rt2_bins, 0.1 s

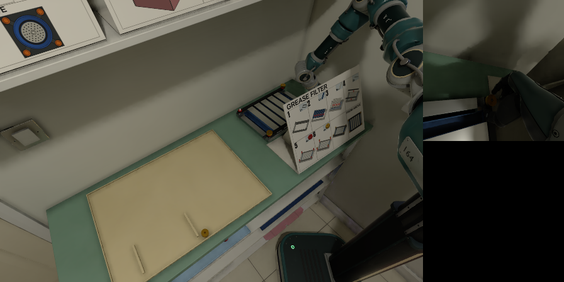R 66 -589 905, 0 0 -100, -100 -7 0, 23, tips 15 20 124, 15 73 125, 7 43 74, -10 40 66, -21 39 59. Base. Camera 479 275 1649, 8 -65 -76, -100 -5 -7

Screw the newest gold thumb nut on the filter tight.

0 128 128 128 128 128 128 208 128 128 128 128 128 128 128 128 128 128 128 128 128 128 128 128 128 128
